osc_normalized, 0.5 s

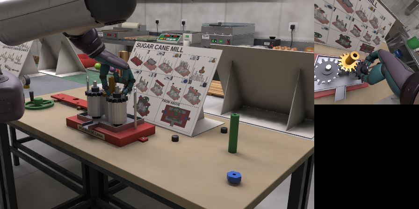R 447 63 146, 3 0 -100, 97 -23 3, 36, tips 15 21 124, 23 73 125, 6 72 125, -10 41 62, -22 40 56. Base. Camera 2 -839 391, 53 80 -28, 83 -55 1

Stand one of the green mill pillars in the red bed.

[0.205, -0.274, 0.312, -0.002, 0.000, -0.028, 0.18, -0.001, -0.009, 0.000, 0.000, 0.007, 0.000, 0.000, 0.012, 0.000, 0.001, 0.000, 0.016, 0.006, -0.002, 0.009, 0.000, 0.000, 0.000]
